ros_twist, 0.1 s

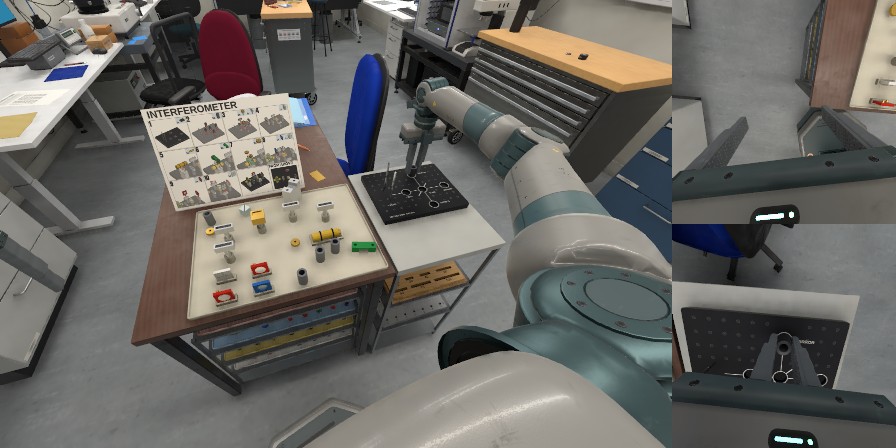R 644 -659 784, 0 -1 -100, -31 -95 1, 24. L 561 330 937, 0 0 -100, -1 -100 0, 128. Camera 123 -41 1337, 58 -34 -74, -50 -86 0

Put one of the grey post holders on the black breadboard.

right_twist: {linear: {x: 0.000, y: 0.000, z: 0.000}, angular: {x: 0.00, y: 0.00, z: 0.00}}
right_gripper: {position: 0.040}
left_twist: {linear: {x: 0.000, y: 0.000, z: 0.000}, angular: {x: 0.00, y: 0.00, z: 0.00}}
left_gripper: {position: 0.128}
